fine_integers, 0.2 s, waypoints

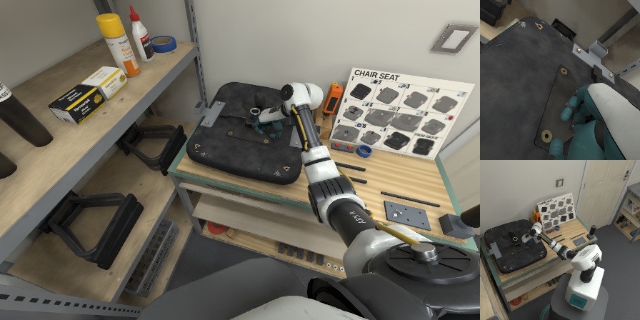R 570 -322 123, 0 0 -100, 70 72 0, 15, tips 17 26 106, 18 68 108, 7 43 74, -10 41 66, -22 39 59. Base. Head -20 50. Camera 73 -31 677, 59 -22 -78, -34 -94 0
56969,-32151,12280,11785,29085,51,1491,1717,2588,10644,1756,6837,10801,652,4320,7423,-970,4053,6590,-2165,3936,5943,0,0,0,-3480,8734

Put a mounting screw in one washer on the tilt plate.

56004,-32799,13980,11702,29076,53,1514,1713,2588,10644,1774,6919,10808,653,4322,7434,-974,4019,6580,-2145,3878,5863,-1,7,1,-3474,8734
